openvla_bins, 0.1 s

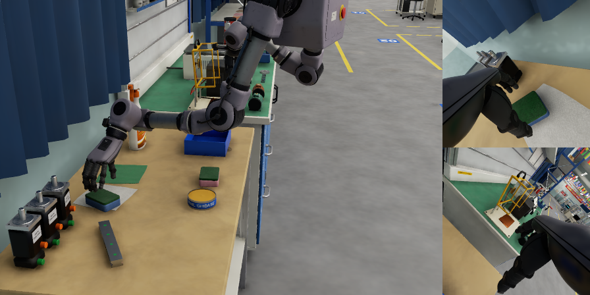R 38 -305 2049, 4 89 45, -8 -45 89, 96, tips 15 -12 123, 26 105 124, 5 106 125, -16 106 122, -40 102 103. L -368 101 1494, -2 93 38, 58 -30 75, 82, tips 15 2 125, 25 -95 126, 5 -96 125, -15 -95 122, -38 -93 108. Base. Camera 750, 1 -92 -38

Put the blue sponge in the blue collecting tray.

128 128 128 128 128 128 255 128 128 128 128 128 128 128 128 128 128 128 128 128 128 128 127 136 131 128 129 128 218 128 128 128 128 128 128 128 128 128 128 128 128 128 128 128 128 128 128
